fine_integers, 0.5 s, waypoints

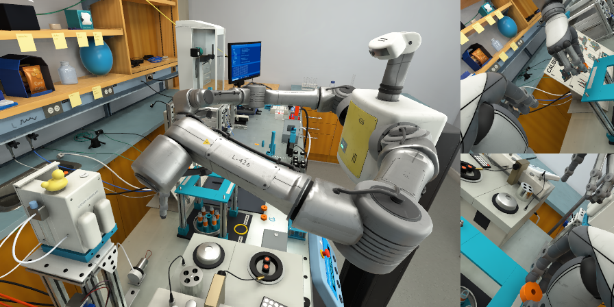R 720 80 284, -1 0 -100, 8 100 0, 18, tips 16 33 134, 26 68 135, 6 67 135, -11 47 60. L 725 335 351, 13 -23 -96, -50 83 -26, 104, tips 9 10 133, 25 -112 135, 6 -113 135, -11 -113 131. Base. Camera 528 829 731, 4 -89 -46, -100 -6 3
72048,7989,28383,-1299,-31304,49,1805,1577,3333,13357,2637,6835,13542,626,6681,13494,-1074,4710,6020,72532,33539,35076,-8118,29396,-3950,10370,876,1000,13306,2486,-11241,13486,646,-11266,13529,-1137,-11323,13130,0,0,0

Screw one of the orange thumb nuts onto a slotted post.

73331,13137,25500,-1434,-31389,16,320,1531,5354,12655,2340,5617,13145,663,5817,13123,-1072,4644,6033,72579,33530,35096,-8118,29399,-3969,10370,877,990,13309,2492,-11246,13485,644,-11255,13531,-1140,-11325,13128,-11,-4,0
